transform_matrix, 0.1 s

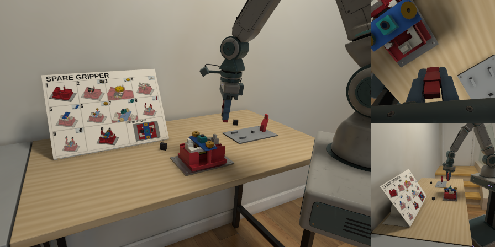R 455 -116 144, 9 -2 -100, 47 -88 6, 19. Base. Camera 172 670 415, 46 -82 -34, -87 -49 1
matrix: 0.879 0.470 0.086 0.455 0.473 -0.881 -0.023 -0.116 0.065 0.061 -0.996 0.144; gripper: 0.019
base: 0.000 0.000 0.000

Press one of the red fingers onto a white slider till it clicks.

matrix: 0.696 0.718 0.022 0.461 0.718 -0.696 0.000 -0.082 0.016 0.016 -1.000 0.141; gripper: 0.000
